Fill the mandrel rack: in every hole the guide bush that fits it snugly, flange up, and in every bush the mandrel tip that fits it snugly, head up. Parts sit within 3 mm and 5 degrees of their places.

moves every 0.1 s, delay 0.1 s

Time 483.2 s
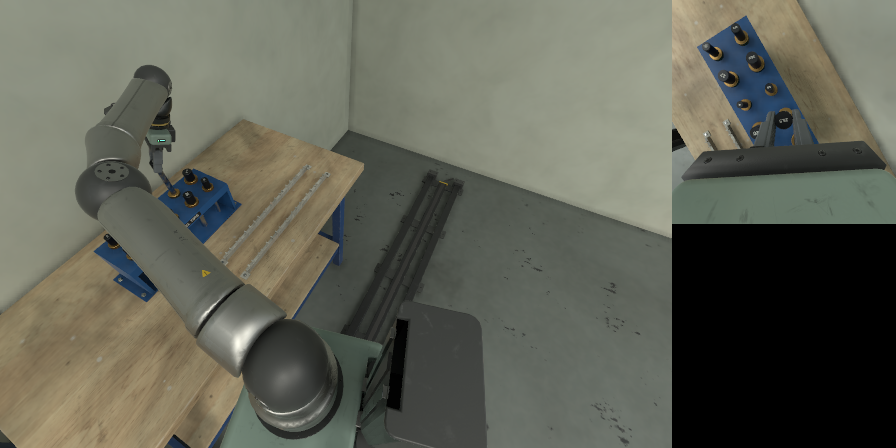C553 R375648406468592476441501581023e412590331

R500541500e494524499
R500539500e496523501
R499531500
R499521499
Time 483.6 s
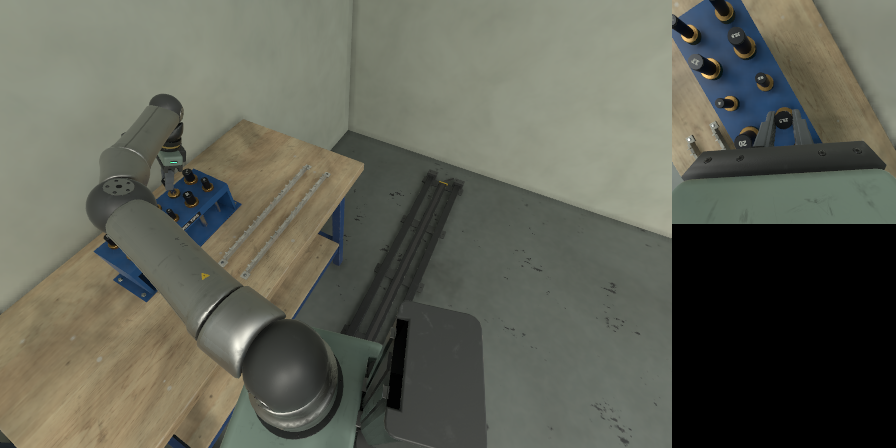C553 R375665406468592476441501581023e410599331

R499512499
R499506499
hold
hold
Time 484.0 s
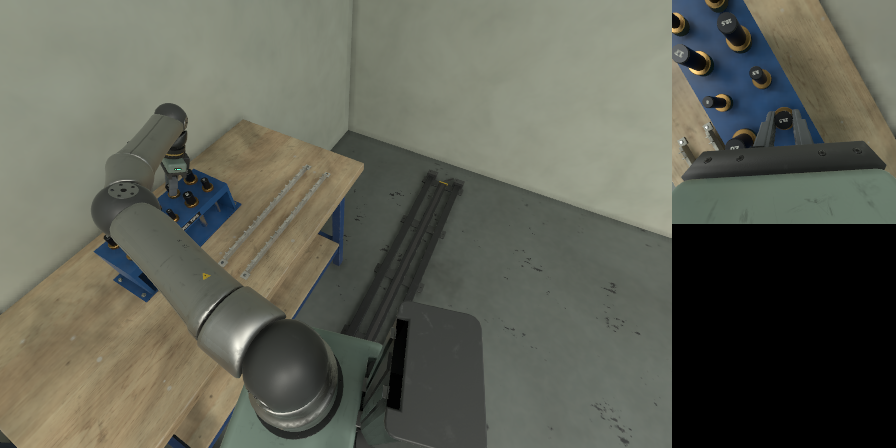C553 R375670406468592476441500581023e410602332

R499503499500500500510
hold
hold
R500500500
R500496500
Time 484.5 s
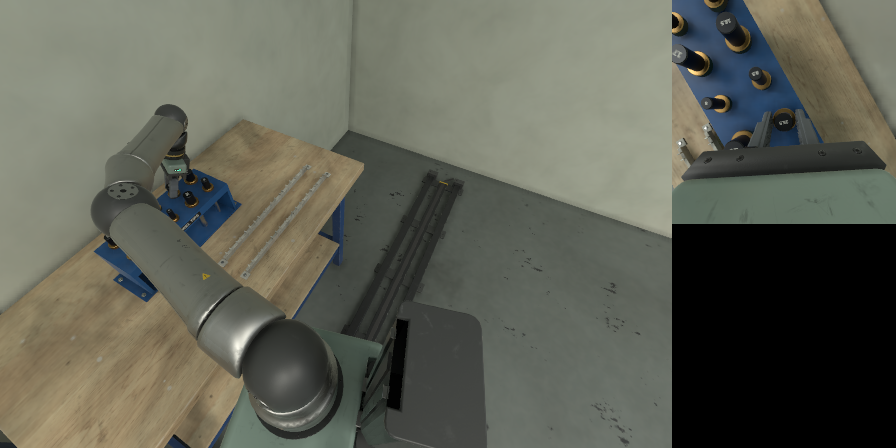C553 R375670406468592476441500581033e410603332

R500490500
R501481499500500500527
R503473498
R509470495
